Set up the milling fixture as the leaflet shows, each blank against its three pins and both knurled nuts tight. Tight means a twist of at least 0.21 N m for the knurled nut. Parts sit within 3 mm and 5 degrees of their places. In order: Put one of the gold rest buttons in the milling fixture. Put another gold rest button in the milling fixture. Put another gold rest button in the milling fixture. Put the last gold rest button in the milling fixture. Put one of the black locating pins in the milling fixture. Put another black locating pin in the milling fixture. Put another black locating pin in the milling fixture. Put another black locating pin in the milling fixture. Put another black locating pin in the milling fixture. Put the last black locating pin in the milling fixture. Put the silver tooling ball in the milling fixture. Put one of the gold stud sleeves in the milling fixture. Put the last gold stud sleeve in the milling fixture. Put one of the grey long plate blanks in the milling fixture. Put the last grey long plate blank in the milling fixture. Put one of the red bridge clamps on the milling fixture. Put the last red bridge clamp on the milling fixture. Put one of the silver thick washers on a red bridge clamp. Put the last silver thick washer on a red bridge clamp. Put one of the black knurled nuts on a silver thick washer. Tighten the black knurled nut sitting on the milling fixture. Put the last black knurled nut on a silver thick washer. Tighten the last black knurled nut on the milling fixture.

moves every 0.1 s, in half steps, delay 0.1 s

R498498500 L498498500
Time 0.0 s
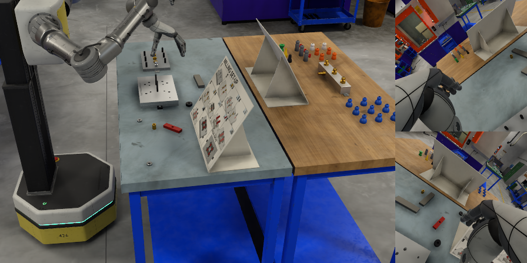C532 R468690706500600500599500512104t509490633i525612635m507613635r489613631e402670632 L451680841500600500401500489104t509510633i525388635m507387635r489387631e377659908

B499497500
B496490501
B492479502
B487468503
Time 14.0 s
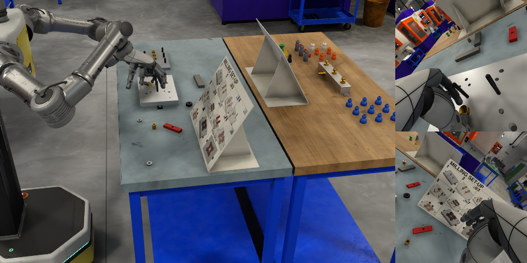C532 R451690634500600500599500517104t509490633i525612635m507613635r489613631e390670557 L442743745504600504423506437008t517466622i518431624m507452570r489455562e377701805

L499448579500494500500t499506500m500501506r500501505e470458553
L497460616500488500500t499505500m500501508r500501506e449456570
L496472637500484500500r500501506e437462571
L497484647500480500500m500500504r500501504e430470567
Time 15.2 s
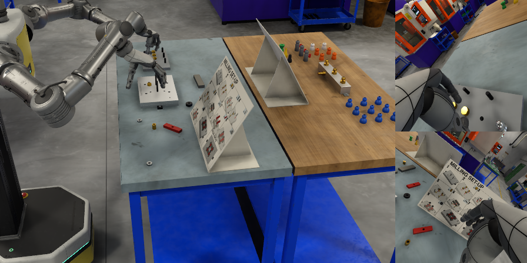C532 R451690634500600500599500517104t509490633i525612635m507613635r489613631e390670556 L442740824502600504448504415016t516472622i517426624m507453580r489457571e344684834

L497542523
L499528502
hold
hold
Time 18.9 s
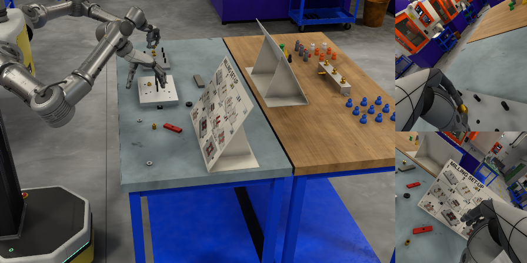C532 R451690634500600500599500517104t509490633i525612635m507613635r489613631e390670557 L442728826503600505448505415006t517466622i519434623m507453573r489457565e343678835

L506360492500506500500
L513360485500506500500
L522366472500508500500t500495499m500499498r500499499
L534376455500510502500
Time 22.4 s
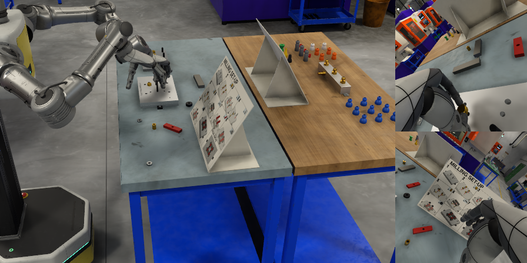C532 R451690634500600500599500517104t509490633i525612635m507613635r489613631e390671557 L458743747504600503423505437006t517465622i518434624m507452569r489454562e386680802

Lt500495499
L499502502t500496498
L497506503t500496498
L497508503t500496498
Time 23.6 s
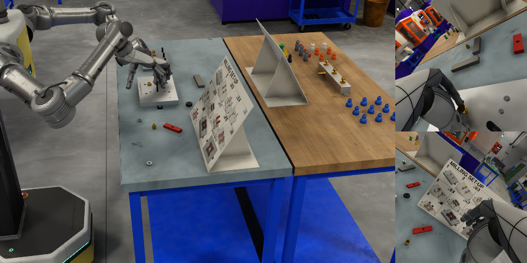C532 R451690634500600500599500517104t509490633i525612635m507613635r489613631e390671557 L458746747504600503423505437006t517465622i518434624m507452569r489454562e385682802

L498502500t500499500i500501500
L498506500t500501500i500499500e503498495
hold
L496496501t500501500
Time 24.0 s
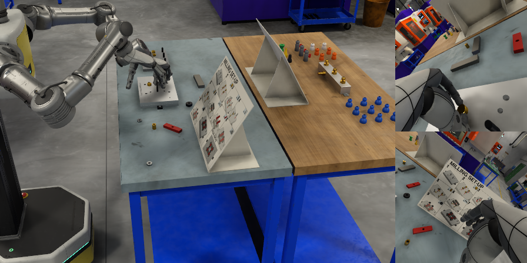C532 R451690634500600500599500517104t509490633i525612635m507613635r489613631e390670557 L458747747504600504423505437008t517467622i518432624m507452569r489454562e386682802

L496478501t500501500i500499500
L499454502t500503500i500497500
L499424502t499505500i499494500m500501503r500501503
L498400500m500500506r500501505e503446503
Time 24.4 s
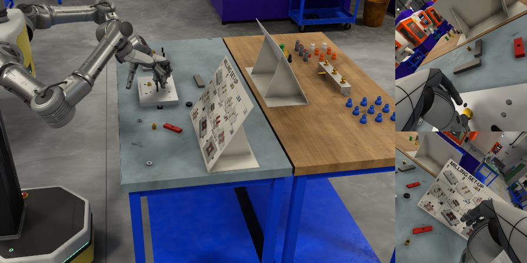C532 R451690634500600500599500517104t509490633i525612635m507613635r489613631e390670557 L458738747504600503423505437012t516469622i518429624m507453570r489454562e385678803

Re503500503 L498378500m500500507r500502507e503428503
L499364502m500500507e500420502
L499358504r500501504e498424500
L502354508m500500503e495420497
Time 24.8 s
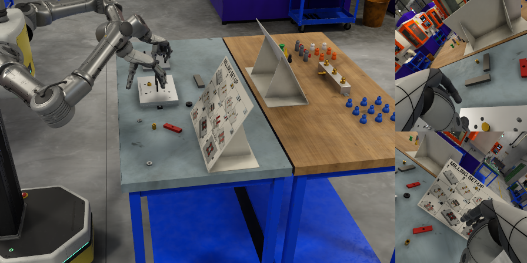C532 R451690634500600500599500517104t509490633i525612635m507613635r489613631e390670556 L458712747505600503423506437016t516472622i517426624m507453579r489456569e385662804

L503356514r500500502e493422496
L503358520e489426497
L506360534
L509368547
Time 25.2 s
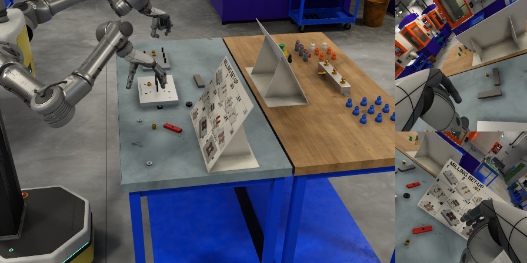C532 R451690634500600500599500517104t509490633i525612635m507613635r489613631e390670556 L460682751504600503423505437016t516472622i517426624m507453580r489456571e382646804

L513382571
L513398594
L508422615e455472536
L501444630e449482543
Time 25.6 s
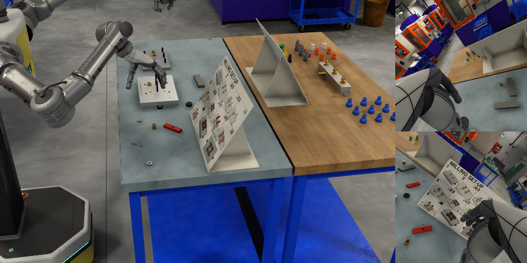C532 R451690634500600500599500517104t509490633i525612635m507613635r489613631e390670556 L463661769504600503423505437016t516472622i517426624m507453580r489456571e375637808

L491464638
L483482640
L473498641
L463508637
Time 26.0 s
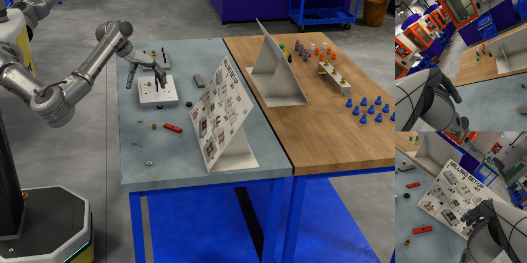C532 R451690634500600500599500517104t509490633i525612635m507613635r489613631e390670556 L460656798504600503423505437016t516472622i517426624m507453580r489456571e362638820

L454524631e425516553
L448540624e420518551
L445562610e419526547
L447584593e424534541
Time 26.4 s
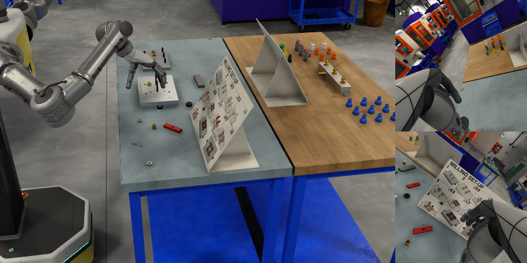C532 R451690634500600500599500517104t509490633i525612635m507613635r489613631e390670556 L450665824504600503423505437016t516472622i517426624m507453580r489456571e345642831

L455606569e434532533
L463622550
L473632531
L480636519
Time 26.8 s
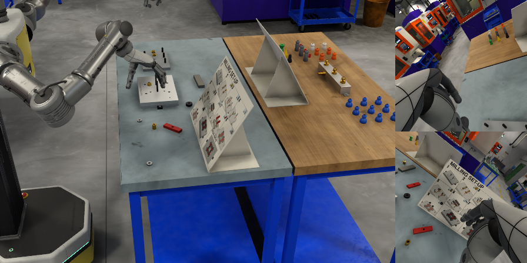C532 R451690634500600500599500517104t509490633i525612635m507613635r489613631e390670556 L442690836504600503423505437016t516472622i517426624m507453580r489456571e332649837

L486638510
L491638504
L494640501e511548503
L496636501
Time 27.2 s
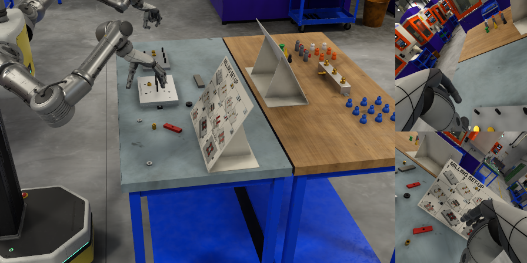C532 R451690634500600500599500517104t509490633i525612635m507613635r489613631e390670557 L441719838504600503423505437016t516472622i517426624m507453580r489456571e331659839

L496620499
L496602499
L498580499
L498558499
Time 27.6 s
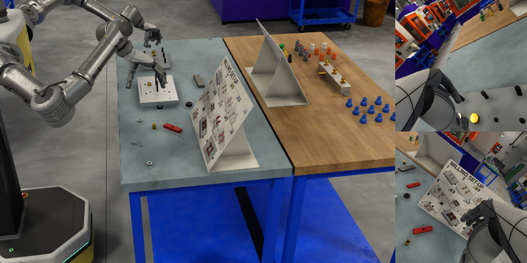C532 R451690634500600500599500517104t509490633i525612635m507613635r489613631e390670557 L440742838504600503423505437016t516472622i517426624m507453580r489456571e333669839

L498532499
hold
hold
hold
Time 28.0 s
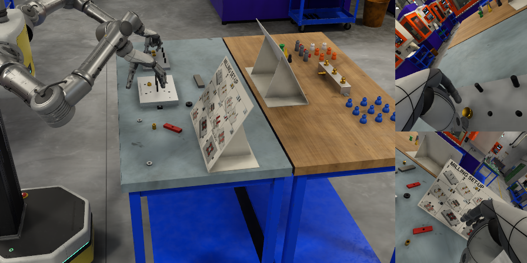C532 R451690634500600500599500517104t509490633i525612635m507613635r489613631e390670557 L440746838504600503423505437016t516472622i517426624m507453580r489456571e334671839

hold
hold
L500496498
L499496496
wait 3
L500512498
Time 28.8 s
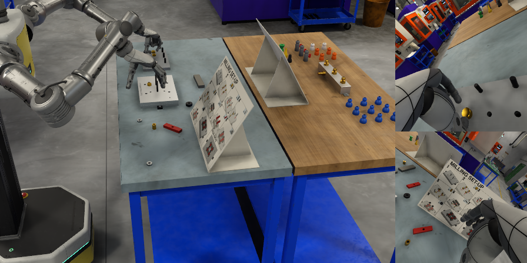C532 R451690634500600500599500517104t509490633i525612635m507613635r489613631e390670557 L440746838504600503423505437016t516472622i517426624m507453580r489456571e334671839

L500524498
L498526499
L498516500
hold
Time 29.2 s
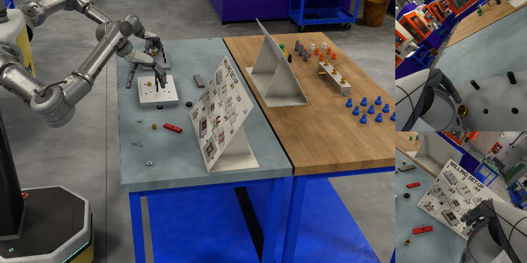C532 R451690634500600500599500517104t509490633i525612635m507613635r489613631e390670557 L440751837504600503423505437016t516472622i517426624m507453580r489456571e334674838

L498502499
hold
Lt500501501
Lt500499501i500502500
Lt501496501i501506500
hold
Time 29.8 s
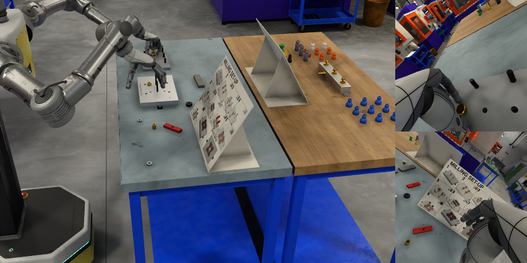C532 R451690634500600500599500517104t509490633i525612635m507613635r489613631e390670557 L440751837504600503423505437015t516471622i517427624m507453580r489456571e335674838

Lt501495500i501506499
Lt501495500i501506500
Li500501500
Lt500501500i500501500
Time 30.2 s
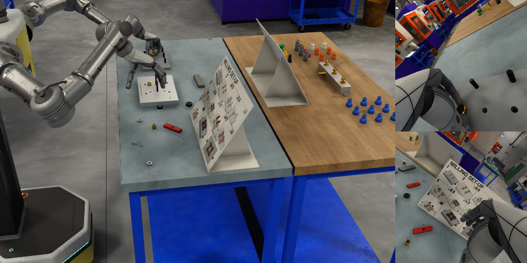C532 R451690634500600500599500517104t509490633i525612635m507613635r489613631e390670557 L441751838504600503423505437007t517466622i519433624m507453580r489456571e335674838

L496500499t500498499i500503498m500500499r500500499
L498492499t500496499i501506498m500500496r500500497
L498480499t500496499i501505498
L497462497t500496499m500500497r500500497
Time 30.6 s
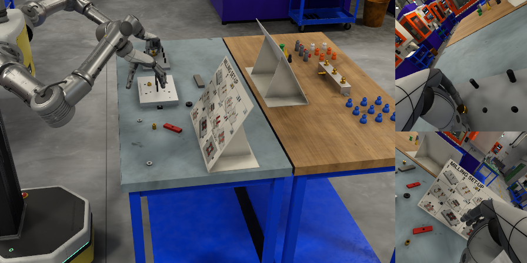C532 R451690634500600500599500517104t509490633i525612635m507613635r489613631e390670557 L441750837504600503423505437006t517466622i519434623m507453577r489456569e334673838

L498448490m500500497r500500497e502472501
L499432471m500500497r500500497e504468499
L501424446m500500497r500500497e510468498
L503426413m500500497r500499497e525474492
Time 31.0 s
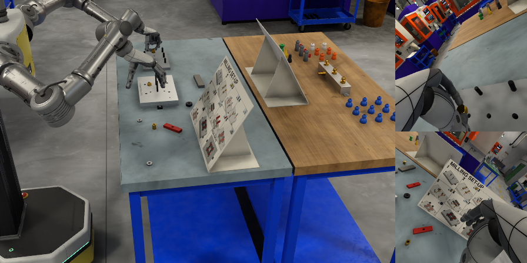C532 R451690634500600500599500517104t509490633i525612635m507613635r489613631e390670556 L440739834505600503423506437006t517466622i519434623m507453573r489456566e334667838

L505434386
L503448370m500499498r500499498
L504458365
L505472361
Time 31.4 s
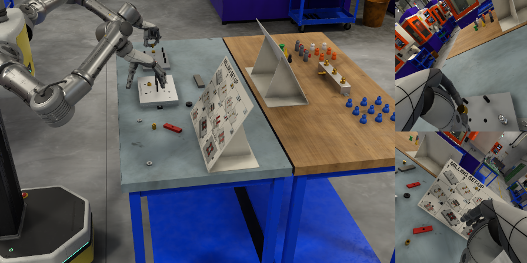C532 R451690634500600500599500517104t509490633i525612635m507613635r489613631e390670556 L441726810505600504423506437006t517466622i519434623m507452571r489455563e343665836

L505480359e586512463
L505488359e594516454
L507492358e599518443
L505500359e601524432
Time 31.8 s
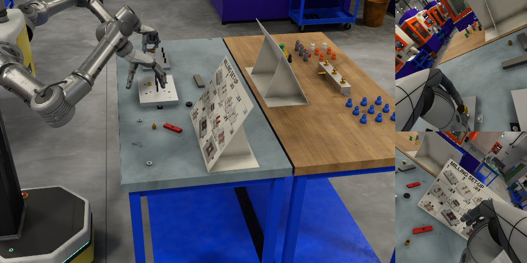C532 R451690634500600500599500517104t509490633i525612635m507613635r489613631e390670557 L443723781505600504423506437007t517466622i519434623m507452570r489455562e360669827

Re503506503 L504506357e599526424
L503516361e593530418
L504524363e589538408
L503534370e580538404
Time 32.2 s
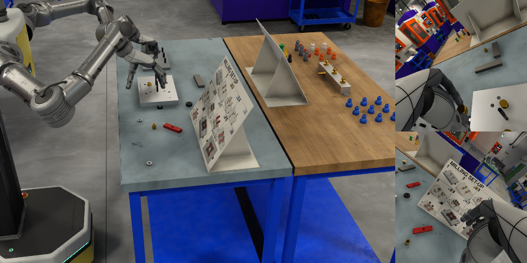C532 R451690634500600500599500517104t509490633i525612635m507613635r489613631e390670557 L444725752504600504423506437007t517466622i519434623m507452570r489455562e380675810

L502548380e570516407
L501556411e550512426
L500554442e530520447
L497550472
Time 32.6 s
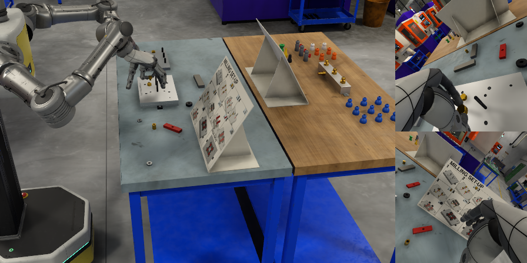C532 R451690633500600500599500517104t509490633i525612635m507613635r489613631e390670557 L445736730504600504423506437007t517466622i519434623m507452570r489455562e391679793

L498540490
L496522501
L496506501
hold
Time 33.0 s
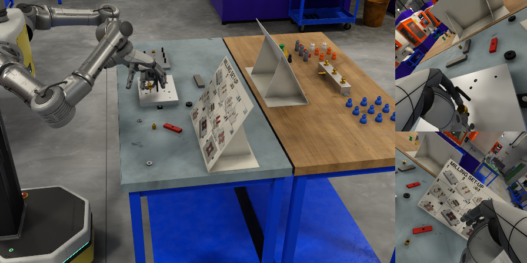C532 R451690634500600500599500517104t509490633i525612635m507613635r489613631e390670557 L445743727504600504423505437007t517466622i519434623m507452570r489455562e392683792

hold
L499498502
hold
L499498504
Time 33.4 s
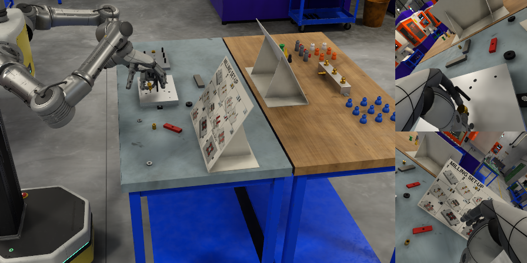C532 R451690634500600500599500517104t509490633i525612635m507613635r489613631e390670557 L445743727504600504423505437007t517466622i519434623m507452570r489455562e391683792

L497498505
hold
hold
hold
L499504502
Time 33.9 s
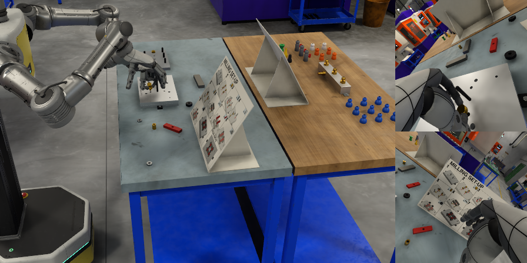C532 R451690634500600500599500517104t509490633i525612635m507613635r489613631e390670557 L445743727504600504423505437007t517466622i519434623m507452570r489455562e391683792

L499508502
L498510500
L498508500
L497508503
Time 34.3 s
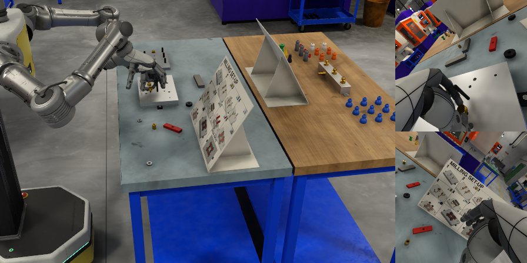C532 R451690634500600500599500517104t509490633i525612635m507613635r489613631e390670557 L445745727504600504423505437007t517466622i519434623m507452570r489455562e391684792

L497508503
hold
hold
hold
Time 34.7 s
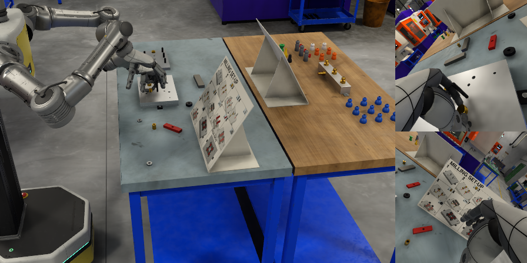C532 R451690634500600500599500517104t509490633i525612635m507613635r489613631e390670557 L445746728504600504423505437007t517466622i519434623m507452570r489455562e391685792

hold
hold
L498498500
hold
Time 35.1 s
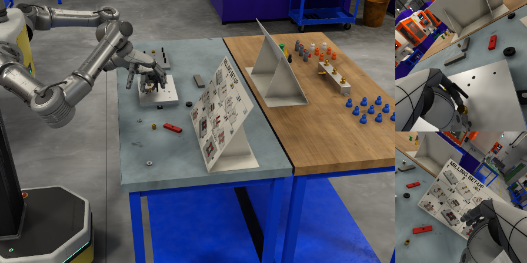C532 R451690634500600500599500517104t509490633i525612635m507613635r489613631e390670557 L445746727504600504423505437007t517466622i519434623m507452570r489455562e391685792

hold
L496498501
hold
Li500503499r500499500
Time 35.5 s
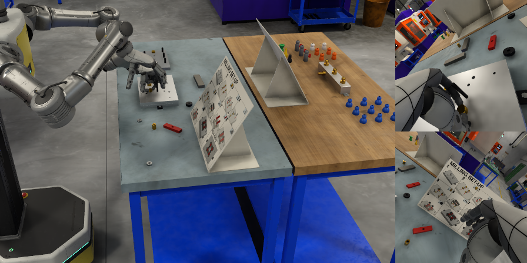C532 R451690634500600500599500517104t509490633i525612635m507613635r489613631e390670557 L445746727504600504423505437007t517466622i519434623m507452570r489455562e391685792

L498502500t500499500i500501500r500499500
L498506500t500501500i500499500r500501500
Lr500501500
L499498502t500501500i500499500
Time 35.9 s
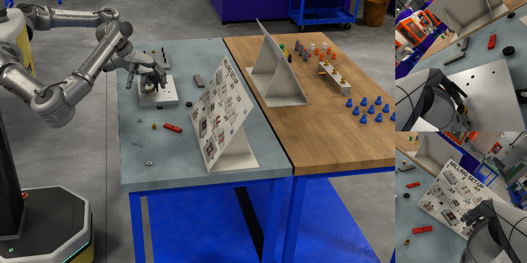C532 R451690634500600500599500517104t509490633i525612635m507613635r489613631e390670557 L445747727504600504423505437008t517467622i519432624m507452570r489455562e391686792

L497478503t500501500i500499500
L497456505t500503500i500497500e502470508
L497434519t499505500i499495500m500501503r500500503
L495422540500498500500i499495500m500501506r500501505
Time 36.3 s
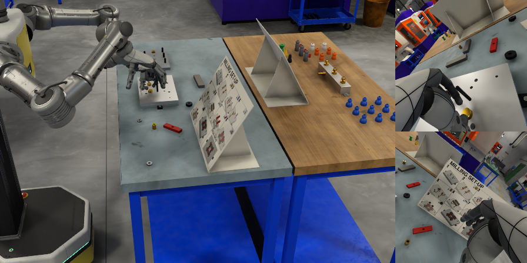C532 R451690634500600500599500517104t509490633i525612635m507613635r489613631e390670557 L445740729504600503423506437013t516470622i518429624m507452571r489455563e391680794

L494420576500494500500m500500506r500501506
L493430607500490500500m500500506r500501505e451448576
L492444626500486502500r500500504e441452578
L491456632500484502500m500501503e433462578
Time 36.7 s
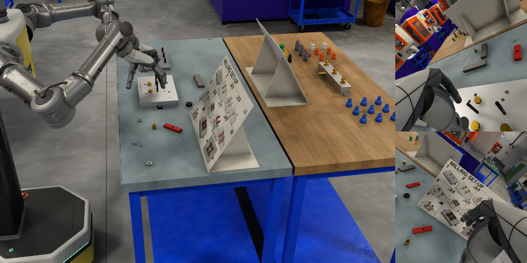C532 R451690634500600500599500517104t509490633i525612635m507613635r489613631e390670557 L444725749504600504427505432016t516472622i518426624m507453579r490457570e381670809

L490470636500482500500e428474575
L491478638500480500500e424480570
L491482640500480500500e427478557
L489494639500480502500e430484550
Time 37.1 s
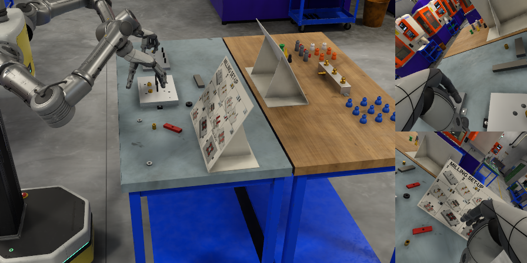C532 R451690634500600500599500517104t509490633i525612635m507613635r489613631e390670556 L442720777503600503437505423016t516472622i518426624m507453580r489456571e365665823

L491496638502478500500e434486543
L491502638502478500500e441492535
L491510638502480500500e446498530
L491516638502480500500e452502524
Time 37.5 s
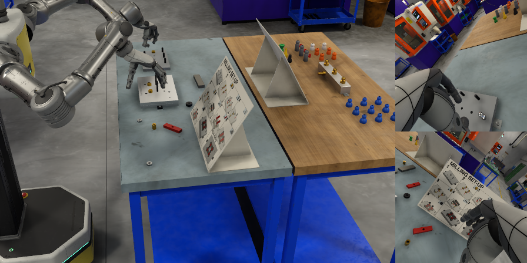C532 R451690634500600500599500517104t509490633i525612635m507613635r489613631e390670556 L441721807502600504449504414016t516472622i518426624m507453580r489456571e351662832

L490526634501482498500e459502518
L491534632500482498500
L492546628501484498500
L492558617502488500500
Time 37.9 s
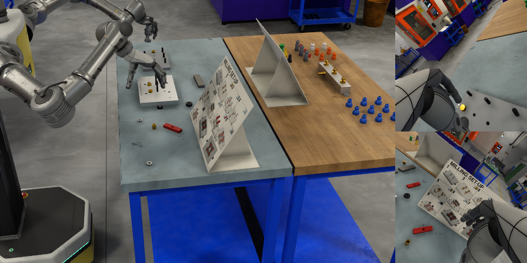C532 R451690634500600500599500517104t509490633i525612635m507613635r489613631e390670557 L439728835502600504461504408016t516472622i518426624m507453580r489456571e343663835

L493570588502492500500
L495572557
L496564526
L498550507501500498500e514524497
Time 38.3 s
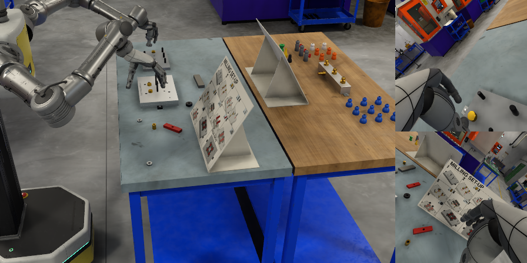C532 R451690634500600500599500517104t509490633i525612635m507613635r489613631e390670557 L438742849501600504464504407016t516472622i518426624m507453580r489456571e342670836

L499528496
hold
hold
L498498499
